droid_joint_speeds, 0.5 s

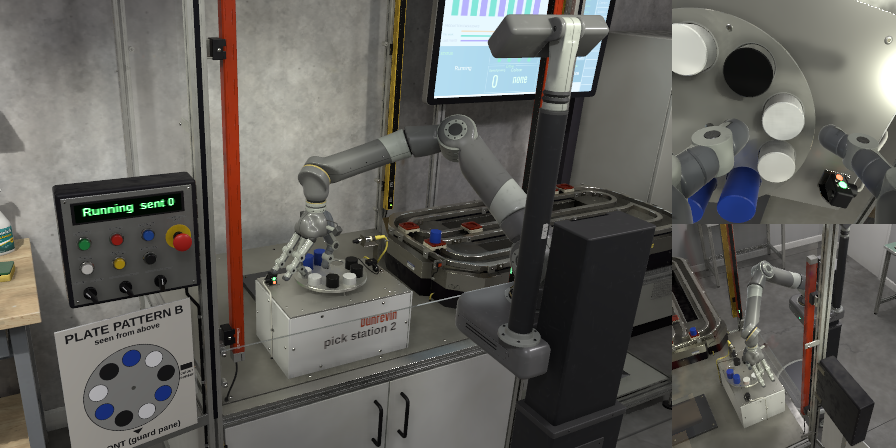R joints -1 52 54 83 -66 80 -67, 586 348 1040, 0 0 -100, -25 97 0, 56, tips 0 -41 175, 30 125 157, 0 39 178, -30 122 159. Torso joints 839. Base. Camera -949 1052 1833, 83 -42 -36, -44 -90 3

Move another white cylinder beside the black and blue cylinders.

[0.00, 0.01, -0.01, 0.01, 0.00, -0.02, 0.01, 0.63, 0.000, 0.000, 0.000, 0.000, 0.000, 0.000, 0.000, 0.000, 0.000, 0.000, 0.000, 0.000, 0.000, 0.000, 0.000, 0.000]
